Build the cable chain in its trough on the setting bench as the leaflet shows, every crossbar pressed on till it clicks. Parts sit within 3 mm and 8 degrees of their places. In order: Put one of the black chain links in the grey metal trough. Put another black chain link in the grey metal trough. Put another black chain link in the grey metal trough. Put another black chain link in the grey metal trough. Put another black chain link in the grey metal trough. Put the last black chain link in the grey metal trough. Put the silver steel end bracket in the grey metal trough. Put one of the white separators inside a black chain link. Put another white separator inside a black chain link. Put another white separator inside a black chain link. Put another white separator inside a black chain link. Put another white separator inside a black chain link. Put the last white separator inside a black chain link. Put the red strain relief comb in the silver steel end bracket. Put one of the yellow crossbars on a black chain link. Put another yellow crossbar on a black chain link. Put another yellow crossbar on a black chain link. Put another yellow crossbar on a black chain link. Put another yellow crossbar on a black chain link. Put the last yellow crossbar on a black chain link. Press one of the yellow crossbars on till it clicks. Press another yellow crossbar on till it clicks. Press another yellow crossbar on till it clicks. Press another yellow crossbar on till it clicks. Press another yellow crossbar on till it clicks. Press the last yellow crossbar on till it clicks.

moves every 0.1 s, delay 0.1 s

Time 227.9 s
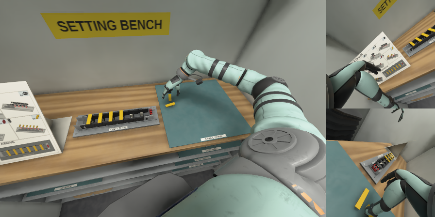C551 R515617357499600501407500464047t513499605i512580605m506536563e589569320 L391570248500600499549499413080t513510603i518411604m503410605e382547159 E471547

hold
hold
hold
hold
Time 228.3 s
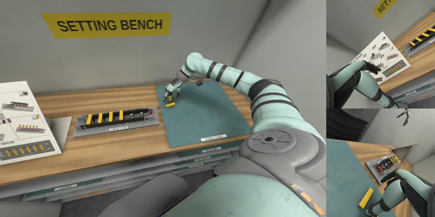C552 R516619356500600500408500460047t513499605i512580605m506536563e589569320 L391570247500600499549499413080t513510603i518411604m503410605e382547158 E471547

R501509499
R501518500
R500520500
R500518499
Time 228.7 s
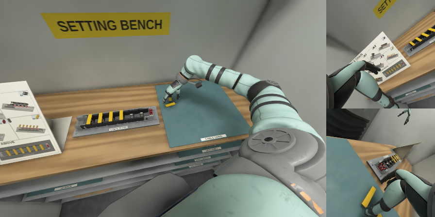C551 R516624357500600499408500460047t513499605i512580605m506536563e588573319 L391570248500600499549499413080t513510603i518411604m503410605e382547159 E471547

R501513499
R501508499
R500503499
R500500499
